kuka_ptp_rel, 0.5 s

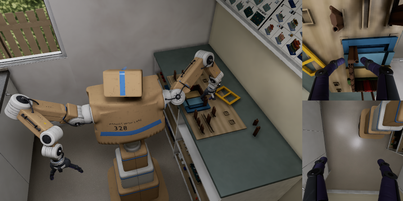R joints -8 133 18 136 -60 31 65, 254 -380 269, 0 0 -100, 0 100 0, 126, tips 0 -74 146, 0 74 147. L joints 44 135 -123 100 -29 13 144, -193 635 106, -22 2 -97, -3 -100 -1, 40, tips 0 28 146, 0 -28 147. Torso joints 584. Base. Camera 890 -92 1390, -67 17 -72, 26 97 -1

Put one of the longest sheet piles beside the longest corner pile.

L: PTP_REL {A1 -4.06, A2 3.64, A3 4.16, A4 1.98, A5 -1.37, A6 2.79, A7 -0.52}
L: GRIP(39.8)
